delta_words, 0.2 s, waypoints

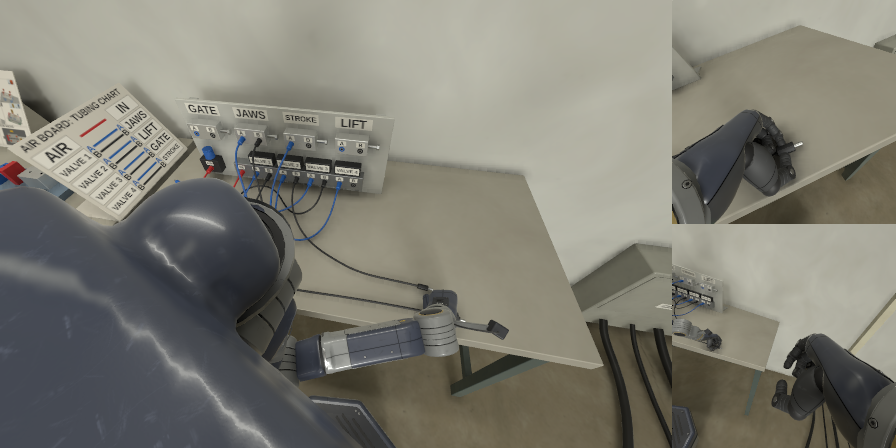R 571 245 -214, -28 90 35, 30 -26 92, 10, tips 17 29 106, 18 64 108, 6 44 74, -10 40 66, -21 39 59. L 291 671 247, 36 93 -8, -23 0 -97, 2, tips 18 -33 105, 19 -58 107, 7 -43 73, -10 -40 65, -21 -39 58. Base. Head 50 50. Camera 1516, 0 77 64, 100 0 0

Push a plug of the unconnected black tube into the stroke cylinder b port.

R right 0 close 1t500501499i500500500m500500500r500500500l500501499 L up 6 tipright 1 close 2t502481490i503518489m500500497r500500497l501500498 B500500500 E499500
